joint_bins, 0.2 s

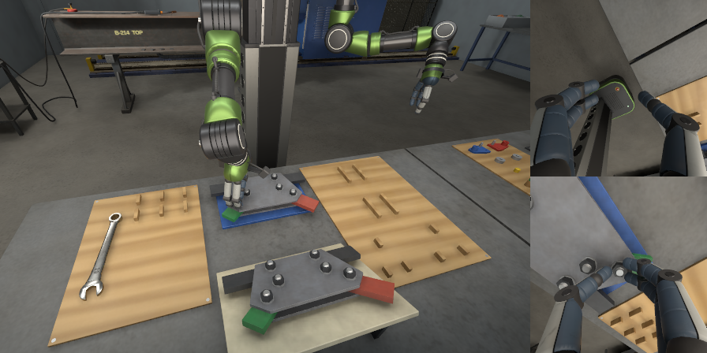R joints 11 34 35 14 -105 20, 562 -288 54, 2 -1 -100, 85 -53 2, 15, tips 0 -18 147, 12 14 146, -12 15 146. L joints 52 -6 108 40 -98 101, 349 452 164, -1 0 -100, 83 -57 0, 55, tips 0 37 146, 12 -35 146, -12 -36 146. Torso joints 842. Base. Camera 1049 -375 537, -73 24 -63, 29 96 4

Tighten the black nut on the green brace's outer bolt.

128 125 136 128 123 129 63 128 127 128 128 130 128 128 129 128 129 128 128 128 128 127 112 128 128 128 128 128 128 128 128 128 128 128 128 128
